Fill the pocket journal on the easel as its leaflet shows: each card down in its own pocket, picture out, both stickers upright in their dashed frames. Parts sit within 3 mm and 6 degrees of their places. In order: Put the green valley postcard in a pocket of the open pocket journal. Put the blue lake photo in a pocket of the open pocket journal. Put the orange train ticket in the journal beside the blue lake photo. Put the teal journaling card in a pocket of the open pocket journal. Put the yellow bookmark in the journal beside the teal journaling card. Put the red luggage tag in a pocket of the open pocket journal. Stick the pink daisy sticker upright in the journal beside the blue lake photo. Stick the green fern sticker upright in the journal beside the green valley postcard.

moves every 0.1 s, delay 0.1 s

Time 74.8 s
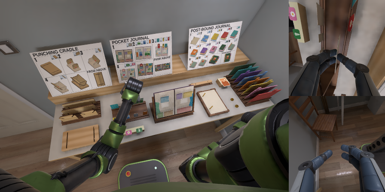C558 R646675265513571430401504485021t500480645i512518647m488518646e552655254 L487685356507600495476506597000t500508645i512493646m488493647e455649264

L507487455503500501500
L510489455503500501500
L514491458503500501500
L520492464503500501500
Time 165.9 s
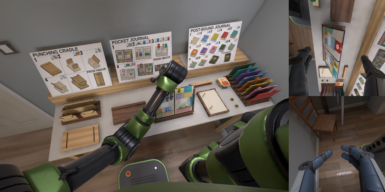C558 R646675265513571431401504485021t500480645i512518647m488518646e551655254 L527649356507599507476495597124t500570646i512429647m488430647e478637276

L478499475498500501500t500495499i500505499m500505499
L475500471498500502500t500490499i500510499m500510499
L472501469t500491499i500509499m500509499
L472503468498500502500t500489499i500510499m500510499
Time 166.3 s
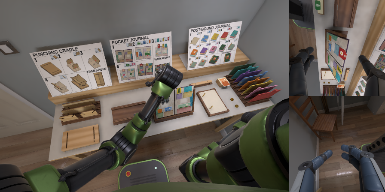C558 R646675265513571431401504485021t500480645i512518647m488518646e551655254 L521649348506600505476496597108t500562646i512437647m488438647e474642271

L471506468t500488500i500511500m500511500
L472512470498500502500t500489500i500512500m500511500
L473518472t500494500i500512498m500512498
L475525474t500495500i500505500m500505500
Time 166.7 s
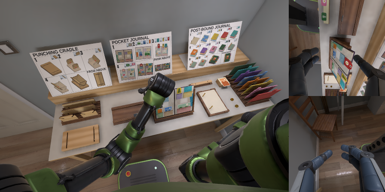C558 R646675265513571431401504485021t500480645i512518647m488518646e551655254 L512652338504600504476497597081t500549645i512451647m488450647e467647264

L477529476499500501500t500495497i500506497m500506497
L479532476499500501500t500495496i500506494m500507494
L481533477499500501500t500494493i500506493m500506493
L482534476499500501500t500495493i500505493m500505493
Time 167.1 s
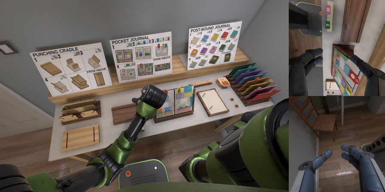C558 R646675265513571431401504485021t500480645i512518647m488518646e551655254 L504661331503600503476498597065t500543642i512460642m488460642e459652254

L482536476499500501500t500495493i500504493m500504493
L481537476499500501500t500495493i500505493m500504493
L481538477499500501500t500495493i500505494m500504494
L481538479499500501500t500495496i500505497m500505497
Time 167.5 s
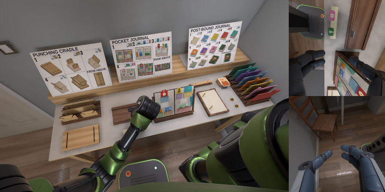C558 R646675265513571431401504485021t500480645i512518647m488518646e551655254 L499673323502600502476499597052t500535633i512467633m488466633e450654244

L482539480499500501500t500495498i500504499m500505499
L484539483499500501500t500496499i500504500m500504500
L487538486t500496500m500503500
L490536489t500497499i500502499m500502499
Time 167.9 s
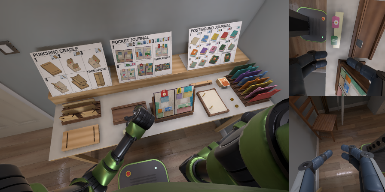C558 R646675266513571431401504485021t500480645i512518647m488518646e552655254 L493688317500600500476500597040t500529630i512472631m488472631e444655236

L492534492t500499500i500501500m500501500
L494530494
L496525497500500500500
L498520498
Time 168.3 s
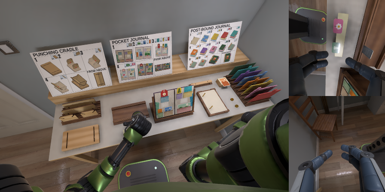C558 R646675266513571431401504485021t500480645i512518647m488518646e552655254 L491697315500600500476500597038t500528630i512473631m488473631e441655232

L499516499
L500510499
hold
hold
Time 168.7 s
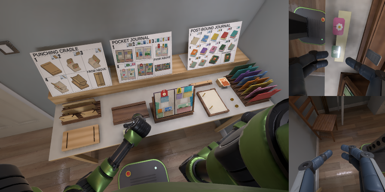C558 R646675266513571431401504485021t500480645i512518647m488518646e552655254 L491703315500600500476500597038t500528630i512473631m488473631e440655232

hold
L499500499
hold
L499501499t500499500i500501500m500501500
L499502499
L499505498t500498499
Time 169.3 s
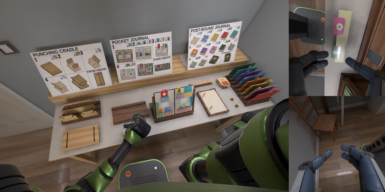C558 R646675266513571431401504485021t500480645i512518647m488518646e552655254 L491703315500600500476500597037t500528630i512474631m488474631e440655232

L499507498t500496498i500503499m500503499
L499509498t500499500i500501500m500501500
L499510498t500498499i500502499m500502499
L499511498t500499501i500502500m500502500
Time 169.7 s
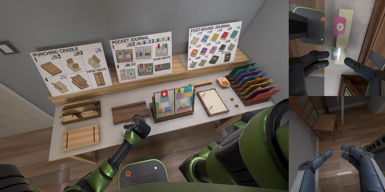C558 R646675266513571431401504485021t500480645i512518647m488518646e552655254 L491706315500600500476500597033t500525629i512475630m488475630e440655231

L499511498t500499500
L499510498t500497499i500502499m500502499
L499508498t500499500i500501500m500501500
Lt500498500i500502500m500502500
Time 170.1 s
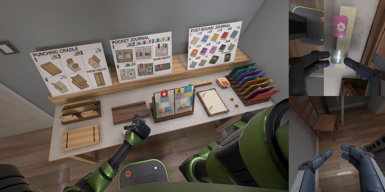C558 R646675266513571431401504485021t500480645i512518647m488518646e552655254 L490709314500600500476500597029t500523628i512478630m488477630e440655231

Lt500501501i500500501m500500501
L500501499
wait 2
Lt500497501i500504500m500504500
Lt500496501i500505500m500505500
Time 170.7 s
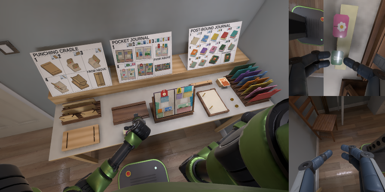C558 R646675266513571431401504485021t500480645i512518647m488518646e552655254 L491710315500600500476500597026t500522629i512479631m488479631e440655231

Lt500496501i500505500m500505500
Lt500495500i500505500m500505500
Lt500495500i500505500m500505500
Lt500495500i500505500m500505500
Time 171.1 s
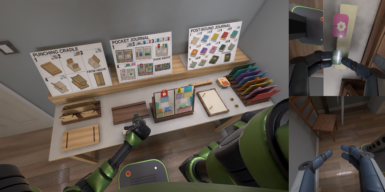C558 R646675266513571431401504485021t500480645i512518647m488518646e552655254 L491710314500600500476500597014t500516629i512485631m488485631e440655231

Lt500496501i500505500m500505500
Lt500501500i500505500m500505500
L499501498t500501500i500505500m500505500
Li500505500m500505500
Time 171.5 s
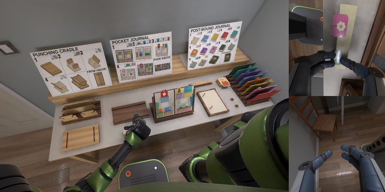C558 R646675266513571431401504485021t500480645i512518647m488518646e552655254 L491710314500600500476500597008t500516629i512491631m488490631e440655231

Li500505500m500505500
Lt500499499i500500499m500500499
Lt500497498i500500498m500500498
Lm500500499
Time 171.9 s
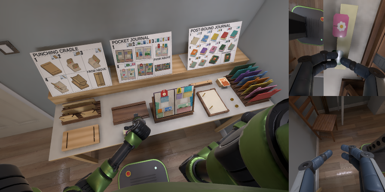C558 R646675266513571431401504485021t500480645i512518647m488518646e552655254 L491710315500600500476500597006t500516629i512493630m488493630e439655231

Lt500496499i500501500
Li500501500m500501500
hold
Lt500498502i500502501m500502501
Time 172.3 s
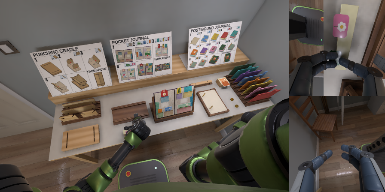C558 R646675266513571431401504485021t500480645i512518647m488518646e552655254 L491710314500600500476500597001t500512628i512494629m488494629e439655231

Lt500497502m500502501
hold
Lt500496500
Lt500496500
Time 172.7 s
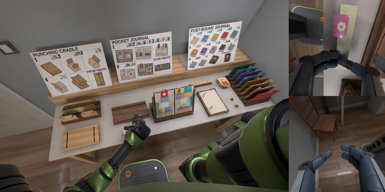C558 R646675266513571431401504485021t500480645i512518647m488518646e552655254 L491710314500600500476500597000t500509629i512496630m488496630e440655231

Lt500499499i500502499m500502499
Lt500498499i500503499m500503499
hold
hold
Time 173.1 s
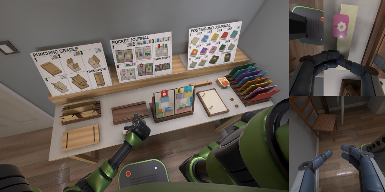C558 R646675266513571431401504485021t500480645i512518647m488518646e552655254 L491710314500600500476500597000t500507628i512497630m488497630e439655231

hold
L499500500
hold
L499500501
